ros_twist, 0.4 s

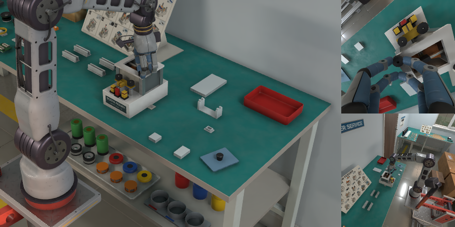R 732 -34 153, 6 -3 -100, 53 85 0, 18, tips 19 -17 146, 18 17 146, -18 5 142, -18 -5 142. Base. Camera -389 -1053 1100, 62 51 -59, 64 -76 2

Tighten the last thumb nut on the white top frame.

twist: {linear: {x: -0.009, y: -0.010, z: 0.000}, angular: {x: 0.00, y: 0.00, z: -0.74}}
gripper: {position: 0.003}
thumb: {thumb_x: 0.000, thumb_y: 0.000, thumb_z: 0.000}
index: {index_x: 0.000, index_y: 0.000, index_z: 0.000}
middle: {middle_x: 0.000, middle_y: 0.000, middle_z: 0.000}
ring: {ring_x: 0.000, ring_y: 0.000, ring_z: 0.000}
cmd_vel: {linear: {x: 0.000, y: 0.000}, angular: {z: 0.000}}
